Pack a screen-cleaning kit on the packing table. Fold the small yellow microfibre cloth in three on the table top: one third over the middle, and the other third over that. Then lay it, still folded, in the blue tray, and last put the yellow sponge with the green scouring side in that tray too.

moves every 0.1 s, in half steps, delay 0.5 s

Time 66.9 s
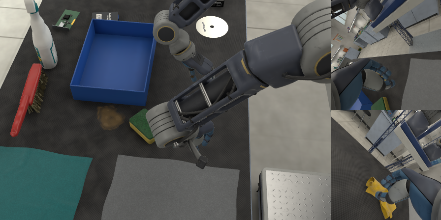C554 R530720442500600500595499468022t513522605i518557606m503557605r489557602e565621454 L524701373500600500433500426012t513473605i518448605m504448605r489448602e564599357

R502506499500504500500t500506499i500496499m500498500 L491536589500542500500
R502506499t500496501i500501500m500501500 L491538589500542500500e482564573
R502506499500504500500t500496501m500499500 L490540587501540502500
R502506499t500496501i500502501 L493544579499540503500
R502508499 L497548567500536500500
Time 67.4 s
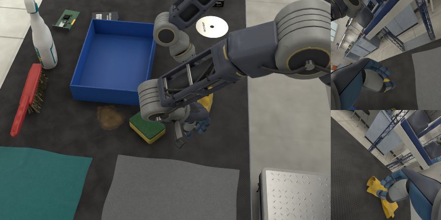C554 R530723442500600500594500466012t513529603i518552605m503554605r489554602e564622454 L522708390501600500411501454018t512476605i518446605m504445605r489445602e558610368

R501508497500502500500 L498546546500524500500
R501506497 L501540525501510502500
L503522514501504502500
hold
L502498499
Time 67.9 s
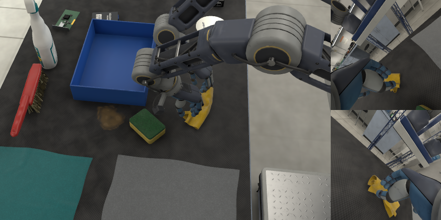C554 R530724442500600500593500463015t513526604i518553605m504554605r489554602e564623455 L519719411500600500401500488018t512476605i518446605m504445605r489445602e555624383

hold
hold
hold
L501498497
R503498497 L500498496
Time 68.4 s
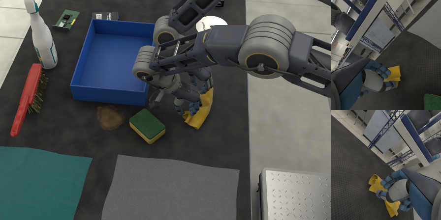C554 R530726442500600500593500462015t513526605i518553606m504553605r489554602e564624455 L519726416500600500400500496018t512476605i518446605m504445605r489445602e554635389

hold
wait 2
R500510500498500494500 L503510501501500497500
R501522502493502488500 L503524501500500494500
R499530503493502486500 L503530501499498492500
R498530501495500487500 L503528501500498496500
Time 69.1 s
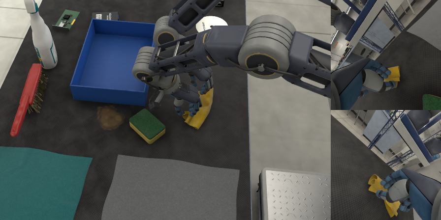C554 R530726441500600500593500463015t513526605i518553606m504553605r489554602e564624455 L519726416500600500400500496018t512476605i518446605m504445605r489445602e554634389

R502524499 L502524499501500497500
R502518499 L502520499
R502510499
hold
L502498499
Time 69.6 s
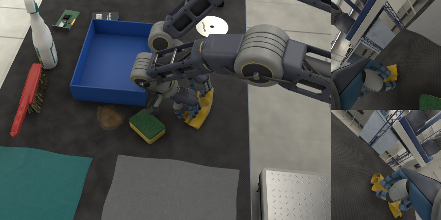C554 R530731442509600496592490462015t513526605i518553606m504553605r489554602e561632455 L519731416504600500400504495018t512476605i518446605m504445605r489445602e553641389

hold
hold
R502500499 L501500497
L501502497
L503504497
R502500499 L504504499
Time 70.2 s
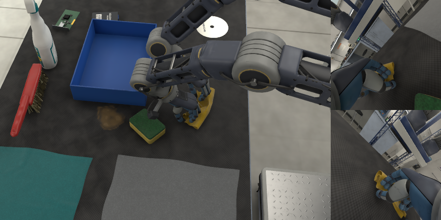C554 R530735442511599496592488462015t513526605i518553606m504553605r489554602e560638455 L519735416505600500400505495018t512476605i518446605m504445605r489445602e552645389

L502504499
R502500499t500505500i500494500m500496500r500495500 L502504499t500494500i500505500m500505500r500506500
hold
Rt500505500i500493500m500495500r500495500 Lt500494500i500506500m500505500r500506500
Rt500505500i500493500m500495500r500495500 Lt500494500i500506500m500505500r500506500
R502500499t500505500i500493499m500495500r500495500 L504502499t500494500i500506500m500505500r500506500
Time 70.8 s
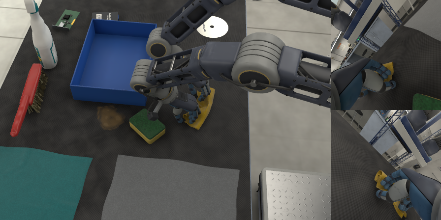C554 R530735442511599496592488462015t513526605i518553606m504553605r489554602e560638455 L519736416505600500400505495018t512476605i518446605m504446605r489445602e552646389

Rt500505500i500493498m500495500r500494500 Lt500494500i500507500m500505500r500506500
Rt500506500i500494498m500495500r500494500 Lt500493500i500507499m500505500r500506499
Rm500495500r500494500 Lt500493499i500507498m500505500r500506499
R504502499t500502499i499499500m500494500 Lt500493499i500506498m500505500
Rt500507498i499497499m500498499 Lm500505500
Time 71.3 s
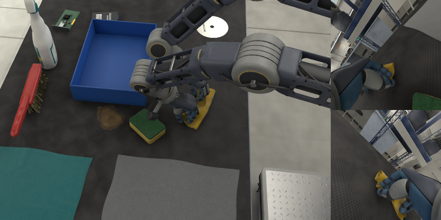C554 R530735442511599496592488462003t513531605i518546606m504548605r489548602e560638454 L519736416505600500400505495006t513470605i518451606m504451605r489452603e552646389

R502502499t500512496i499493497m500497497 Lt501490497i499503499m500500499
Rt501518494i499491496m500496497 L502504499t502485495i499506498m500501498
R504500499t501518494i498490496 Lt503482494i498509497m500502498
hold
hold
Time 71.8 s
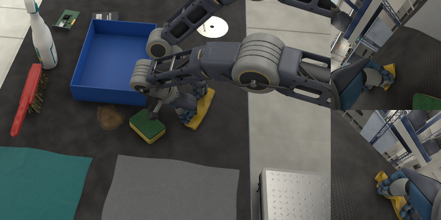C554 R530735442511599496592488462000t513533606i519544606m503543607r489539603e560638454 L519736416505600500400505495000t512464606i518459605m504459605r489461602e552646389

hold
hold
L504488499
L507478497
L506474498500500494500t503492497i500504498m500499499r500496501
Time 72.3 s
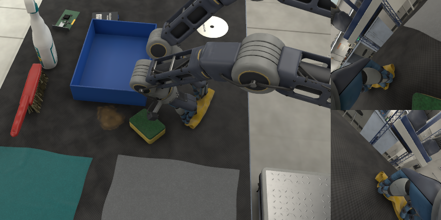C554 R530735442511599496592488462000t512536605i517545606m502543606r489539602e560638455 L519736416505600500400505495000t510461605i517457606m503458605r489461602e552646389

L499474498500500489500t502508500i501494500m500491500r499489501
L497480497501500487500t501519501i500493499m500487500r499483501
L499486496501500487500t501516500i500488500r500489500
L501492497501500491500t501511500i500491500r501492499
hold
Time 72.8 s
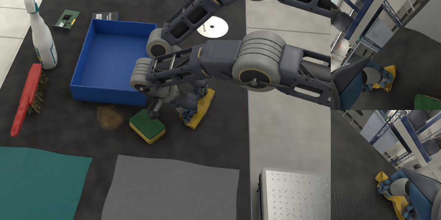C554 R530735442511599496592488462000t512536605i517545606m502543606r489539602e560638455 L520733416506600500400506495000t511460604i517457606m503458605r489461602e552644389

hold
hold
hold
hold
L497504497498500507500
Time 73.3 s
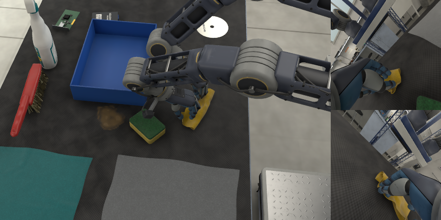C554 R530735442511599496592488462000t512536605i517545606m502543606r489539602e560638455 L519729415516599501401516495018t512476605i517445606m503445605r489446602e552649388

L492510496498500511500
L495516498
L499522498
L502520499501500502500
L502512499
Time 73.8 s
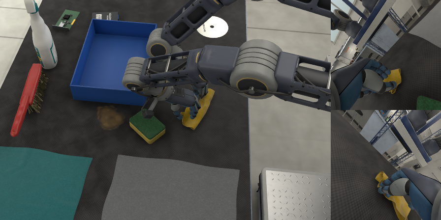C554 R530735442511599496592488462000t512536605i517545606m502543606r489539602e560638455 L519730415514599501401514495021t513477605i517444605m503444605r489443602e552649388

L502506499
hold
hold
hold
hold
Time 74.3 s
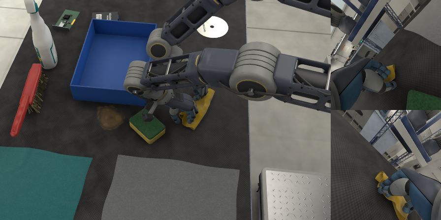C554 R530735442511599496592488462000t512536605i517545606m502543606r489539602e560638455 L518735415510599500401510495021t513477605i517444605m503444605r489443602e552652388

L504502499
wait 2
L502502499
hold
L504502499t500495500i500505500m501505500r500504500
hold
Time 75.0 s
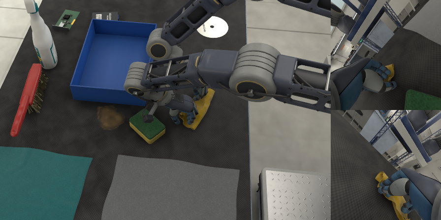C554 R530735442511599496592488462000t512536605i517545606m502543606r489539602e560638455 L518735415510600500401510495021t513477605i517444605m503444605r489443602e552652388

Lt500494500i500505500m500505500r500504500
Lt500494500i500506500m500505500r500504500
Lt500494500i500506500m500505500r500504500
Lt500494500i500506500m500506500r500504500
Lt500493500i500506500m500506500r500504500
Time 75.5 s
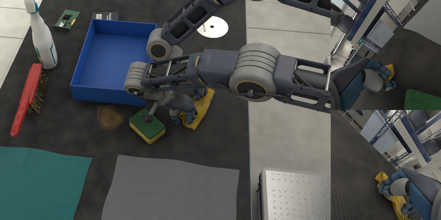C554 R530735442511599496592488462000t512536605i517545606m502543606r489539602e560638455 L517735415510600500401510495015t513475605i517447606m504448605r489446602e552652388

L504504500t500493499i500506499m500506499r500504500
Lt500492499i500507498m500506499r500505500
Lt500492498i500503499m500501499r500509500
Lt500489497i499506498m500502499
Lt501484494i499509497m500504498
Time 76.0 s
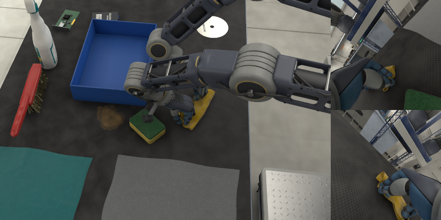C554 R530735442511599496592488462000t512536605i517545606m502543606r489539602e560638455 L517735415510600500401510495002t513469605i518454606m503455606r489451602e552652388

Lt501483493i499510496
hold
L504502499m501504498
hold
Lt501484494
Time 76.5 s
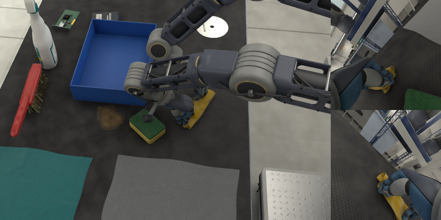C554 R530735442511599496592488462000t512536605i517545606m502543606r489539602e560638455 L517735415510600500401510495000t513466606i518457606m503458605r489461602e552653388

R502496499 L504498499
R502490499 L504492499
R500480500 L506482498
R500472500501498502500 L507472495500502500500
R497464499501496504500 L507464491501502502500
R495456498500492504500 L510456488500502504500
R495452498500490504500 L511450485500504504500
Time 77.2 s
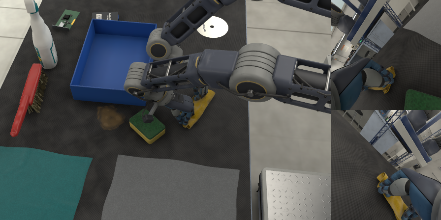C554 R530735442511599496592488462000t512536605i517545606m502543606r489539602e560638455 L518735415510599500401510495000t513465605i518457606m504459605r489462602e552653388

R493448498501492504500 L513448484500504504500
R492446496501492504500 L513446484
R493446498502492506500 L511446485501504502500
R495450498502492506500 L510448488501504504500
R496454500501494504500 L509452490
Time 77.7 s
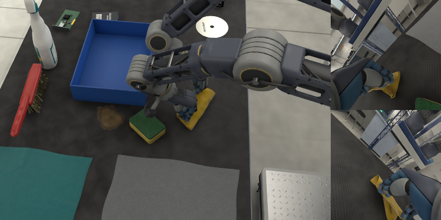C554 R529726441508600496594491466000t512536605i517545606m502543606r489539602e561632454 L519726413508600500400508497000t513465605i518457606m504459605r489462602e552642387

R497462499501496502500 L507460491499502503500
R500470500 L506472493
R500480500500498500500 L505482496
hold
hold
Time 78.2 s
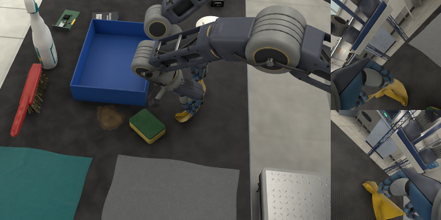C554 R526712441504600498596496473000t512536605i517545606m502543606r489539602e564621452 L522713409505600501400505500000t513465605i518457606m504459605r489462602e555625384

hold
hold
hold
R508506499501500502500 L503504497
R513514500 L509512495
R521520499 L519520495
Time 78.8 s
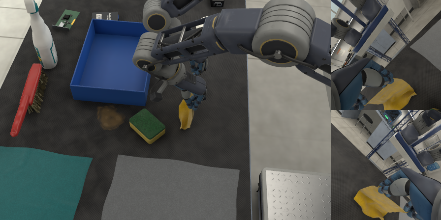C554 R526707441504600499597496475000t512536605i517545606m502543606r489539603e565617452 L522707408504600500400504501000t513465605i518457606m503458605r489462602e557619383

R531526497 L530526495
R542532497 L541532495e507490506
R550538496 L549538494
R554540497 L553542493
R554540497 L555542492e496498484
R554540495 L553540493e496500482
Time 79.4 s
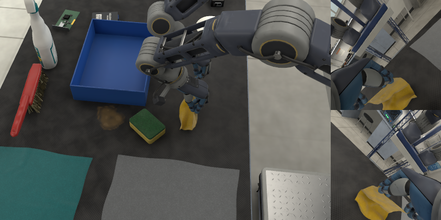C554 R530712440503600499597497475000t512536605i517545606m502543606r489539603e566617453 L526712408504600500400504501000t512465605i518457606m503458606r489462602e557618382

R554538495 L551538494e496502491
R548534497 L547532495e496504491
R540528498 L541526495e494506483
R532520499 L532520494e495506487
R525512499 L525514497
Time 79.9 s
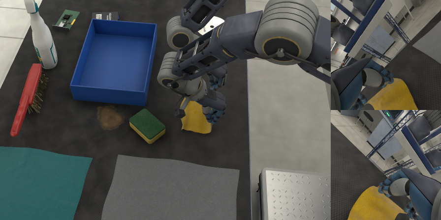C554 R542722439503600499597497475000t512536605i517545606m502543606r489539603e567616455 L538722406504600500400504501000t512465605i518457606m503458606r489462602e557617382

R515506499 L514506497
R506500500 L506500498
hold
hold
hold
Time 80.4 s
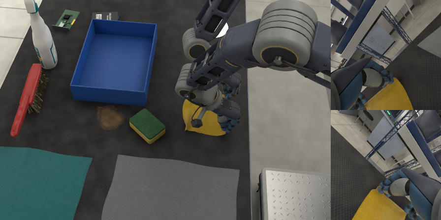C554 R553731438503600499597497475000t512536605i517545606m502543606r489539603e567617457 L549731405504600500400504501000t512465605i518457606m503458606r489462602e556618379

hold
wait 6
R494490500501500497500 L494492500
R484484502500500496500 L487484500501498497500
R475484503500500496500 L477482502500498496500
R467486504498500494500 L467486504500500494500
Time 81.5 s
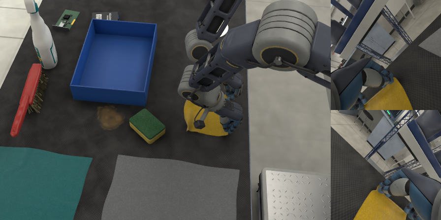C554 R554731438503600499597497475000t512536605i517545606m502543606r489539603e567617457 L550731405504600500400504501000t512465605i518457606m503458606r489462602e556618379

R459492505497500493500 L458494503499500492500
R457502505500500494500 L456502504500500494500
R461512504500500496500 L460510502500500496500
R467518504499500496500 L467518502500500496500
R474520504499500496500 L475522501499500496500
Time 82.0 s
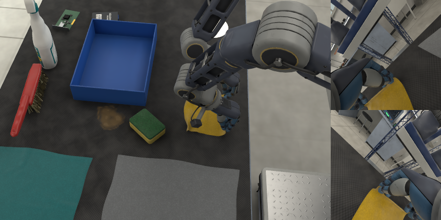C554 R550728438506600499597494476000t512536605i517545606m502543606r489539603e566619456 L546728405506600500400506500000t512465605i518457606m503458606r489462602e555619378

R482520503499500496500 L482520503499500496500
R490514502 L489514500
R496510501i500489496 L496510500
R498502501t502510496i501493497m501499498r500503500 L497504499t501490496i499505498m500501498r500496501
R498500501t501499499i501501499m501505499r499510501 L497500499t501500498i499497499m500495499r500493500
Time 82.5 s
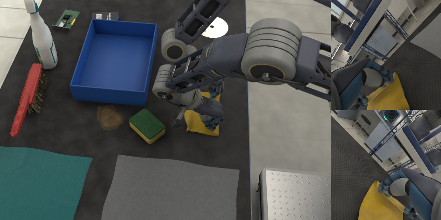C554 R540730439511599497596488476000t512536605i517545606m502543606r489539603e563628455 L536730406512599500401512500000t512465605i518457606m503458606r489462602e552629379

R496498500t500492499i500507499m501508499r500511500 L496496500t500508500i499492500m500491500r499486501
R496496500t500490499i499507499m501508499 L496496500t500509500i500491500m500492500r500490500
R496492500i500507499m500505500r501506499 L496492501t500508500i500493500r501493500
R496490500t500496500i500503500 L494490502t500503500i500497500
R489494500501500502500i500500501 L490494502501500502500
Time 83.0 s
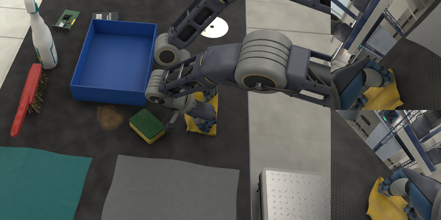C554 R537734440513599497596486476000t512536605i518545606m502543606r489539603e561634454 L533734407514599500401514500000t512465605i518457606m503457606r489461602e551636380

R485498501501500504500 L487500500501500504500r500499500
R487504500501500504500i500499500 L485502501500500506500
R487504500501500504500 L488502502
R490492502 L492492501
R492478501501502502500t500497500i500504500m500503500r500503500 L492480501t500504500i500497500m500496500r500496500
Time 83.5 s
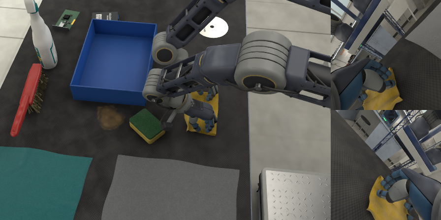C554 R535733440513599497596486476013t513527604i518553605m503552605r489552602e561634454 L531733407514599500401514500013t512473604i518448605m503448605r490448602e551636380

R486470497501504502500 L486470509501496502500
R477468496500508500500r500503500 L480468516501492502500m500497500
R474474495501510502500 L477474517501492502500r500499500
R477486496501508504500 L478486517499492503500
R486492497 L489492511499494503500
